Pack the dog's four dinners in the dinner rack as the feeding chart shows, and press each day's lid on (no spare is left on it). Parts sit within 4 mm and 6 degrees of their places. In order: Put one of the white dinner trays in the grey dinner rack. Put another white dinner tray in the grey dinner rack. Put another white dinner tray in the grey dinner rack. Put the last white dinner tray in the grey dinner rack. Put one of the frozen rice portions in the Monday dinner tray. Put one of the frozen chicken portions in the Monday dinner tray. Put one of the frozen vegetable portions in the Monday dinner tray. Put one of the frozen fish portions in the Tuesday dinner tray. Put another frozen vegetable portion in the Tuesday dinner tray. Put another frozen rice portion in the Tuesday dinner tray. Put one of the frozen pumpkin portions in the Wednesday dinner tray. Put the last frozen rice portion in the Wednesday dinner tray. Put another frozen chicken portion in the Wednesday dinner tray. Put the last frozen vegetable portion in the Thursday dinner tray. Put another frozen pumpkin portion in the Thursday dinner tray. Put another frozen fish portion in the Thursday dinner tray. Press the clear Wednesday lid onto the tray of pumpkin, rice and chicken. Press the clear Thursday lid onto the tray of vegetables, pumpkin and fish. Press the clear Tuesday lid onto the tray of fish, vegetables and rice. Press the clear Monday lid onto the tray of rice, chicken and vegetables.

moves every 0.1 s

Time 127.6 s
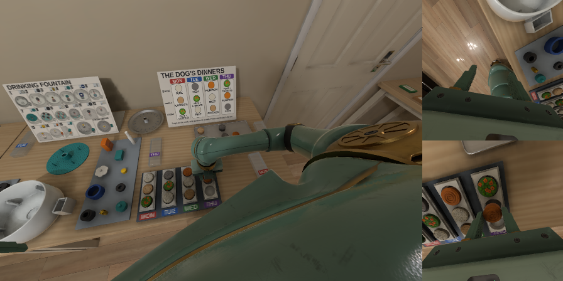C553 R496645308500600499598500518040e567590320 L366622239500600500555500584069e375538173

R501504500
R502508501
R502511501
R501512500
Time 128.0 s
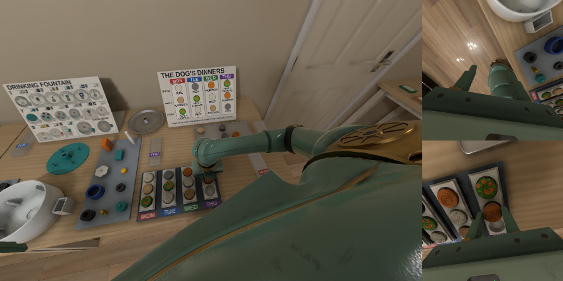C553 R496649308500600499598500518040e568591319 L366622239500600500555500584069e375538173

R500511500
R500508500500501500515
R500504500500501500512
R500501499500500500500
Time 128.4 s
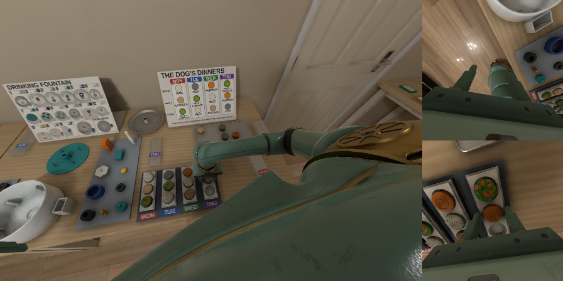C553 R496652308500600499598500517052e568592318 L366622239500600500555500584069e375538173

hold
R500498500
R500492501
R501485503
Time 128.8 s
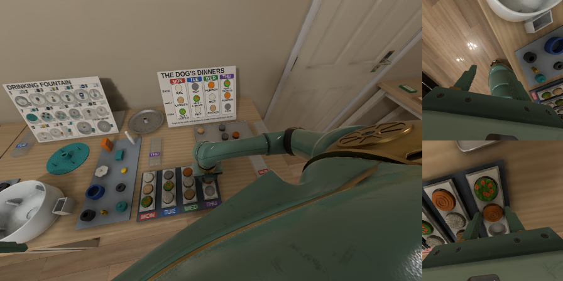C553 R496651308500600499598500518052e568592318 L366622239500600500555500584069e375538173

R505481512500503500505
R509481522500506500500
R514485535499509500497e515486508
R517490543499512500500
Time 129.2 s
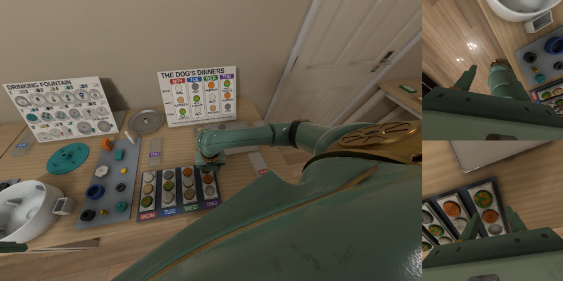C553 R499644315500600499599500512057e572587322 L366622239500600500555500584069e375538173

R518496547500514499500
R518499548501514499500
R518500548500514500500
R518500547500514500500
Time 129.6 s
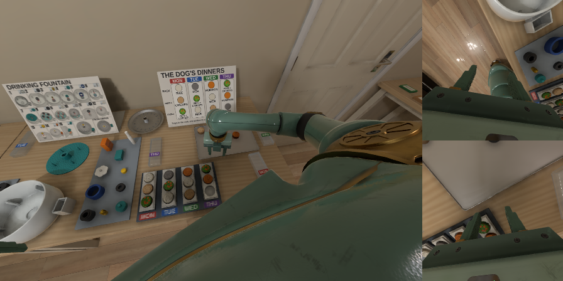C553 R507642338501600498599499489054e578581324 L366622239500600500555500584069e375538173

R518501547501514500500
R518502547501514500500
R517502546501514500500
R516504543501513500500
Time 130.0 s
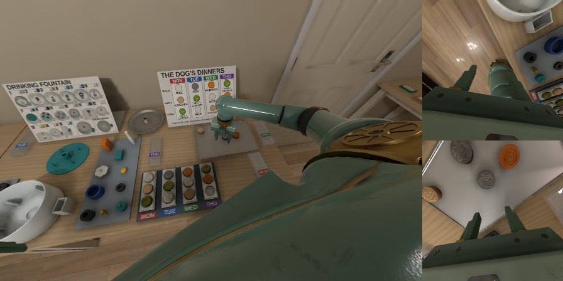C553 R515643358501600498595499468054e578578326 L366622239500600500555500584069e375538173

R514506535501511500500
R511508526501508500500
R506508515501505500500
R502507506
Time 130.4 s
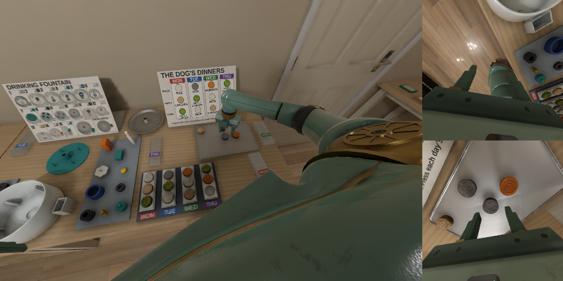C553 R519646370500600499590499456054e575578327 L366622239500600500555500584069e375538173

R500504501
R500501500
hold
hold
R500507500500499500500
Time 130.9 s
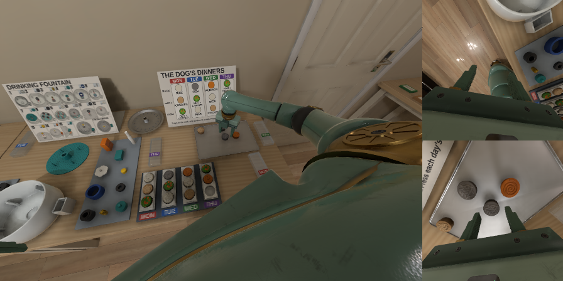C553 R519647371500600499590499456054e575579327 L366622239500600500555500584069e375538173

R500513501
R500514501
R500511500
R500508499
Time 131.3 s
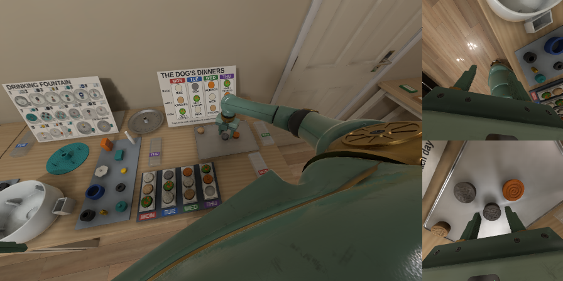C553 R519653371500600499590499457054e573581326 L366622239500600500555500584069e375538173

R501504499
R501502500
hold
hold
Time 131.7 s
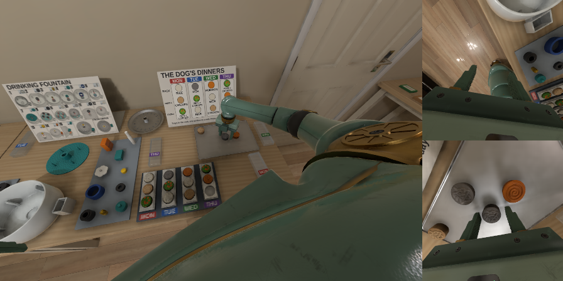C553 R519654371500600499590499457054e572581326 L366622239500600500555500584069e375538173

R500499500500500500482
hold
hold
hold
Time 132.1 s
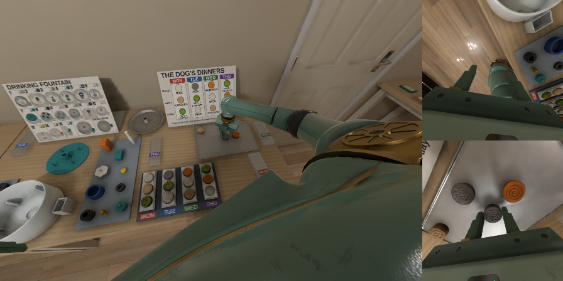C553 R519654371500600499590499457039e572581326 L366622239500600500555500584069e375538173

R500498499
R500492500
R499485499
R497477492500498500500
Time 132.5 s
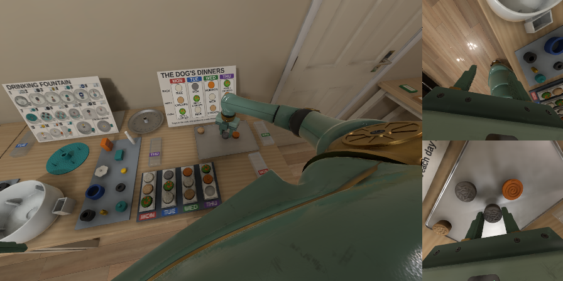C553 R519650371500600499590499457039e573580326 L366622239500600500555500584069e375538173

R494472481500495500500
R492477467500491500500
R489485456499489500500
R487493450499488499500
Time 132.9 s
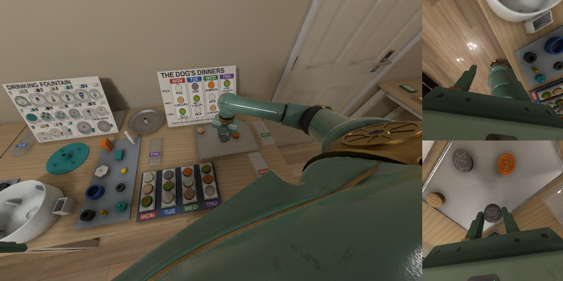C553 R515641356500600500595500470039e580577326 L366622239500600500555500584069e375538173

R487498449499488499500
R486501448499488500500
R486501447499488500500
R485500447499488500500
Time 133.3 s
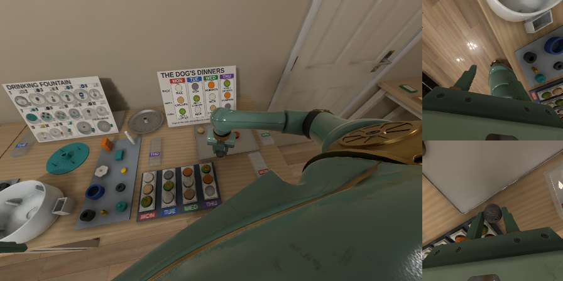C553 R509641334501600500599499487039e581579324 L366622239500600500555500584069e375538173

R485499448499488500500e491514493
R485500449499488500500
R485501449500488500500
R486502450500488500500
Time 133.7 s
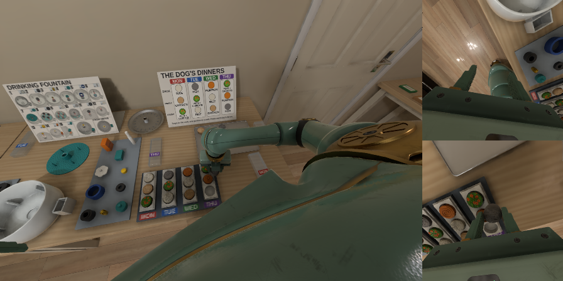C553 R503642312501600500600499505039e576586321 L366622239500600500555500584069e375538173

R486503454499489501500
R488505461499491501500
R491506470500493500500
R495506482
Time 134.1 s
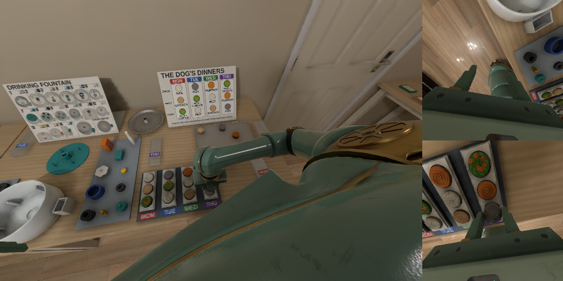C553 R498644297501600500598499518039e568592318 L366622239500600500555500584069e375538173

R498505492499499500500
R500503498
hold
hold
R500503501
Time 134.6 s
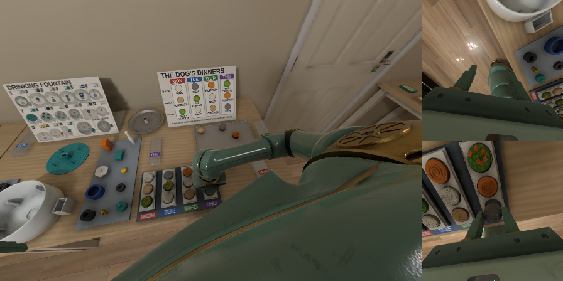C553 R498645296501600499598500518039e568593317 L366622239500600500555500584069e375538173

R500507501
R501511501
R501512501
R501510501
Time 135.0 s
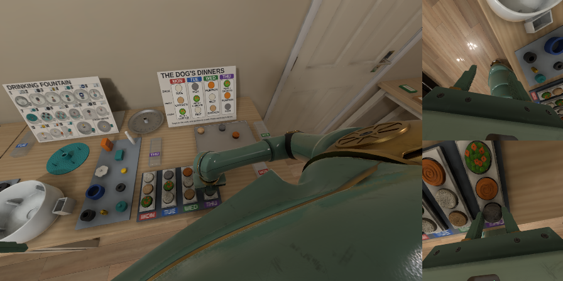C553 R498650296501600499598499518039e568594315 L366622239500600500555500584069e375538173

R500507500500500500514
R500504500500500500512
hold
hold
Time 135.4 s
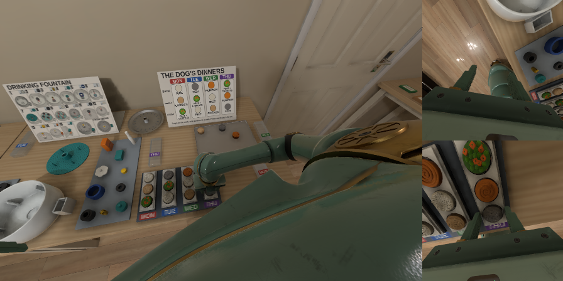C553 R498652296501600499598499518051e568595315 L366622239500600500555500584069e375538173

R500498499
R500492499
R501484501500500500523
R507475507
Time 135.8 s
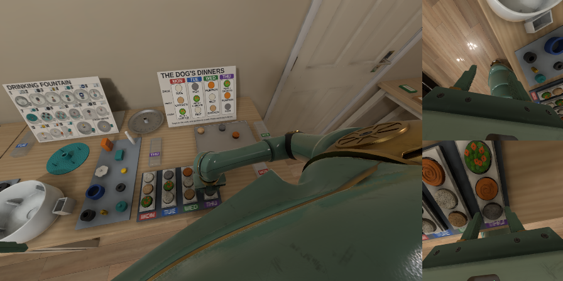C553 R498648296501600499598500518053e568594316 L366622239500600500555500584069e375538173

R514470515
R525476526
R533486535
R538494539e543473500
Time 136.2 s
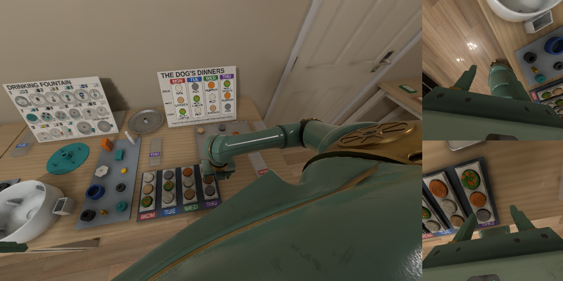C553 R508639307501600499598500518074e579584321 L366622239500600500555500584069e375538173

R539499540
R538500540
R538500540
R538501540
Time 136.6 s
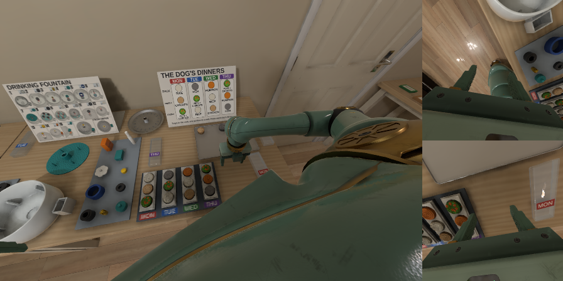C553 R524638324501600499598500518074e595571320 L366622239500600500555500584069e375538173

R539502539
R539501539
R539500539501499500500
R537499539
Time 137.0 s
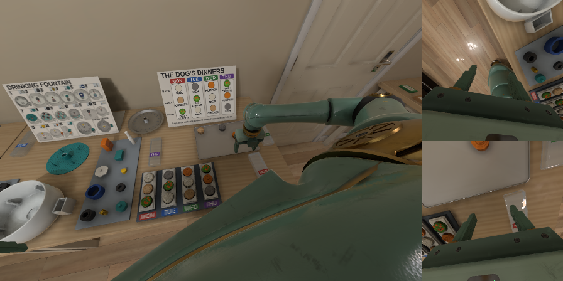C553 R541639341501600499598500518074e604560317 L366622239500600500555500584069e375538173

R536500538
R536500538
R537500539
R537501539
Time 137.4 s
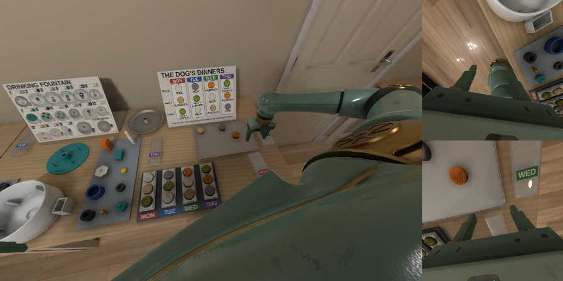C553 R556639358500600499598500518074e607554317 L366622239500600500555500584069e375538173

R537502539
R535505538
R532509535
R522516523
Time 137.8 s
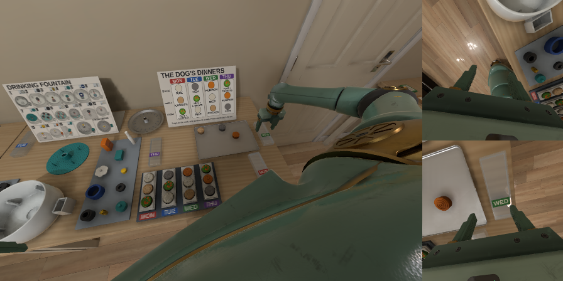C553 R571641374500600499598500518074e604557318 L366622239500600500555500584069e375538173

R512520511
R504517504
R501511501
hold
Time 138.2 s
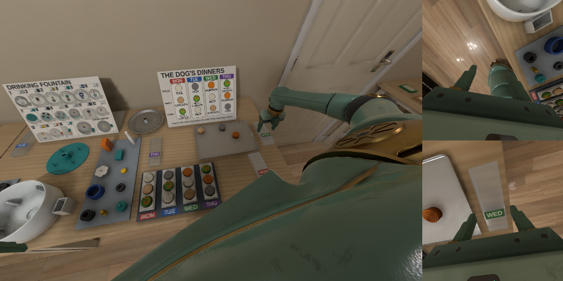C553 R574648378500600499598500518074e601562319 L366622239500600500555500584069e375538173

hold
hold
R500504502
R500508505
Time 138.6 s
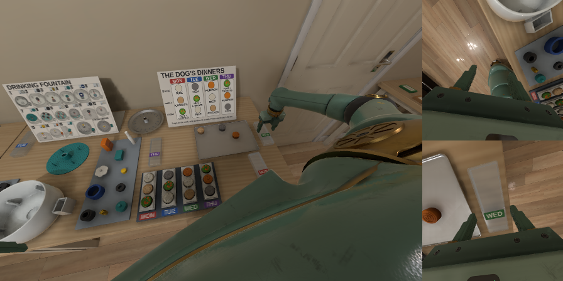C553 R574649378501600499598499518074e601563319 L366622239500600500555500584069e375538173

R500511505
R500512504
R501513502
R501512500
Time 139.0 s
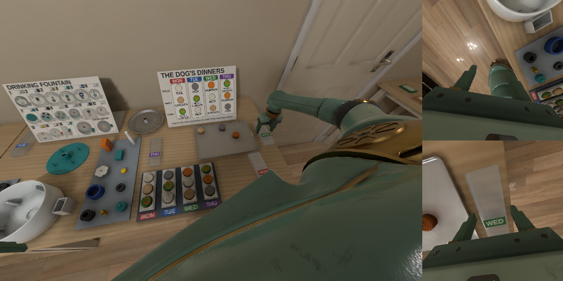C553 R574654380501600499598500519074e597567320 L366622239500600500555500584069e375538173

R500509499
R500505500
hold
hold
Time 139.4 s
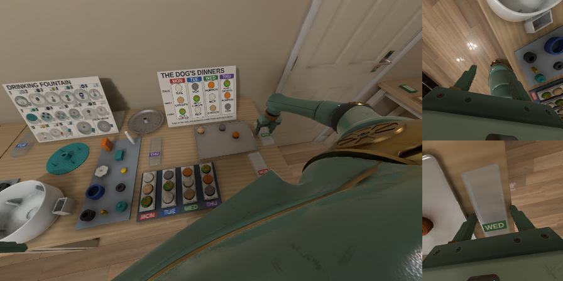C553 R575657380501600499598499518074e596569320 L366622239500600500555500584069e375538173

R500500499501500500474
hold
R501499499500500500500
R501499500
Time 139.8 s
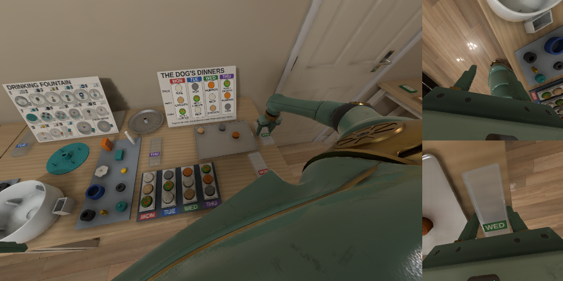C553 R575657379501600500598499519059e597569320 L366622239500600500555500584069e375538173

R500498500
R500492500
R500483499
R498472497
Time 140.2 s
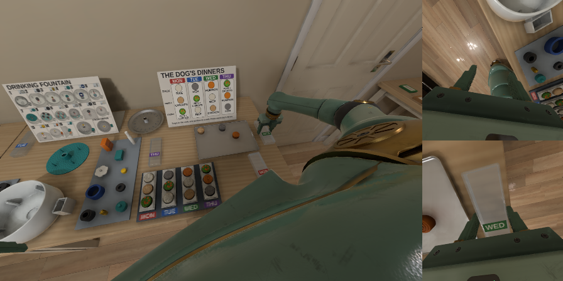C553 R575655379501600500598499518059e598567319 L366622239500600500555500584069e375538173

R494465494
R479468484
R465477474
R457487469
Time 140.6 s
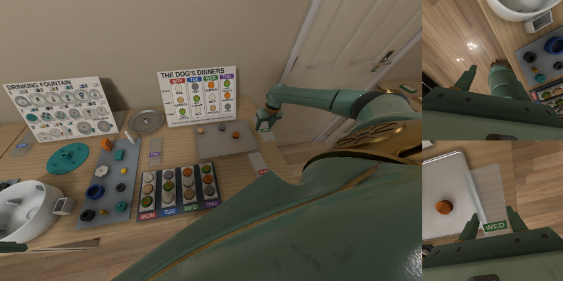C553 R566641373501600501598499518059e604558318 L366622239500600500555500584069e375538173

R454494467
R454498467
R455499467
R456500466
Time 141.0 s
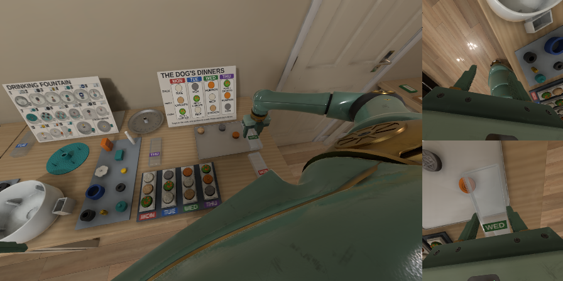C553 R547639359501600500598499518059e602561319 L366622239500600500555500584069e375538173

R455500465
R454500466
R453500467
R454501467
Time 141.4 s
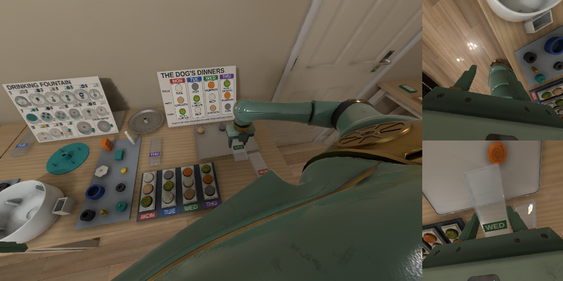C553 R528640344501600500598499518059e594569322 L366622239500600500555500584069e375538173

R455500466
R456499466
R456498467499500501500
R455498468
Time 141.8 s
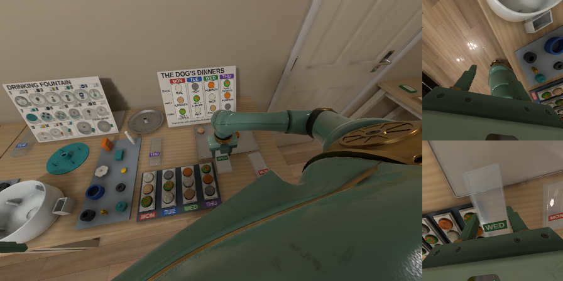C553 R509639330501600500598500518059e580579324 L366622239500600500555500584069e375538173

R455499468
R455499467500500500500
R455500467
R457501468
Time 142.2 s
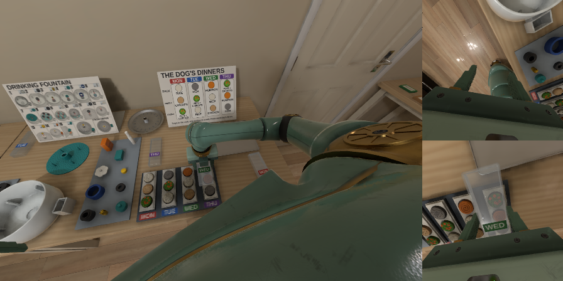C553 R489639316501600499598499518059e561586325 L366622239500600500555500584069e375538173

R461503470e457514492
R469508476e466514489
R478511482e477511489
R489510491e489507492
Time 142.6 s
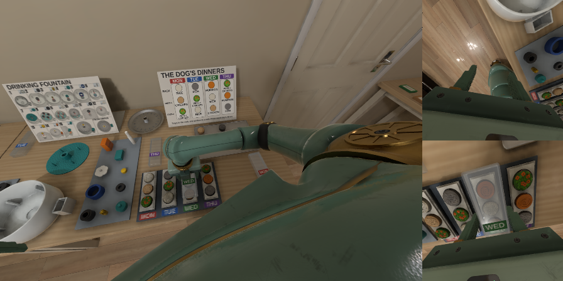C553 R476642306501600499598499518059e546591322 L366622239500600500555500584069e375538173

R497507497
hold
R501501500
hold
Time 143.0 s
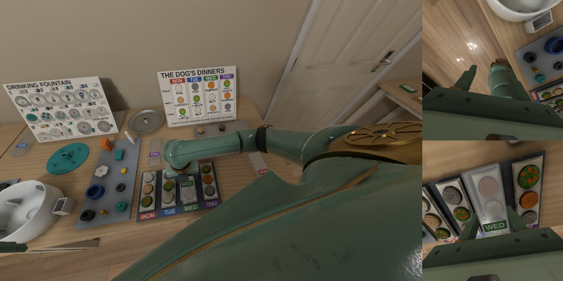C553 R474644304500600499598500518059e545593320 L366622239500600500555500584069e375538173

hold
hold
R501502499
R501504498
R501505497
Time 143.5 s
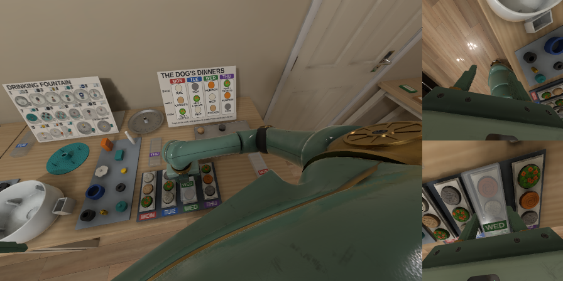C553 R475646304500600499598500518059e546593320 L366622239500600500555500584069e375538173

R501505498
R501505499501500500500
R501506500
R501506500
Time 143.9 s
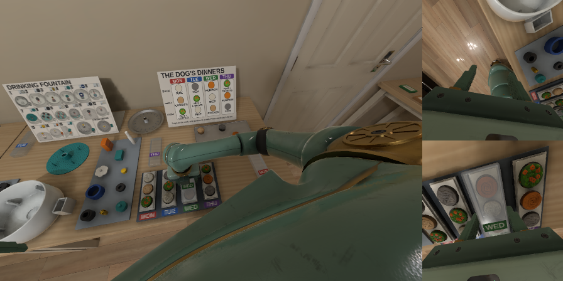C553 R475648304500600500598500518059e546594319 L366622239500600500555500584069e375538173

R500506500
R500505500
R501505499
R501505499
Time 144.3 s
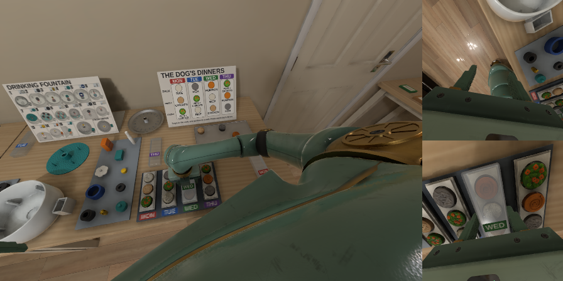C553 R475651304500600500598500518059e546595318 L366622239500600500555500584069e375538173

R501506500
R500505500
R501505499
hold
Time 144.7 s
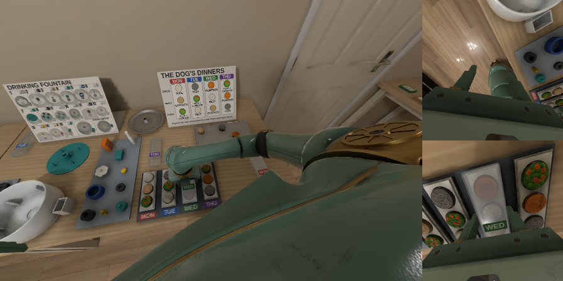C553 R475652304500600500598500518059e546595318 L366622239500600500555500584069e375538173

hold
R501503500
R501500500500500500514
R501500500500500500511
hold
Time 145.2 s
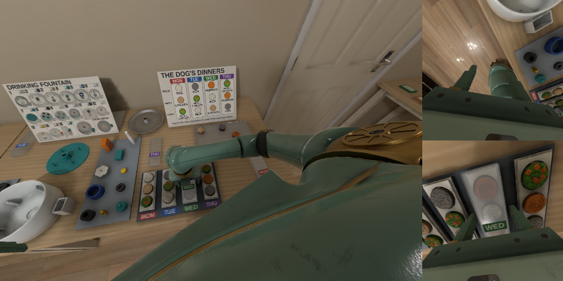C553 R475652304501600500598499518069e546595317 L366622239500600500555500584069e375538173

hold
R500498500 L499500500500500500505
R500492500 L494500505501501502500
R500485503500500500505 L486501511503503504500
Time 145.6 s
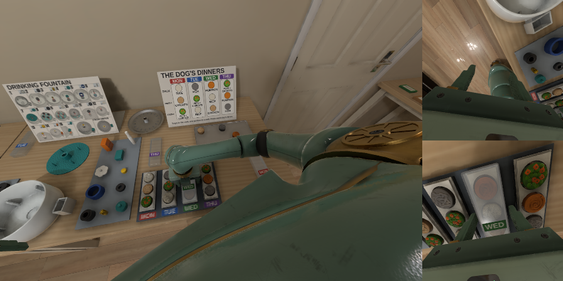C553 R475650304500600500598500518070e546595318 L365622240499600501555500583074e375538174

R502478512500497500500 L476502518505505507500
R503474522499494500500 L469503523507506510500
R505475535499490499500 L464503527509507511500
R506478545500487499500 L461503529510508512500
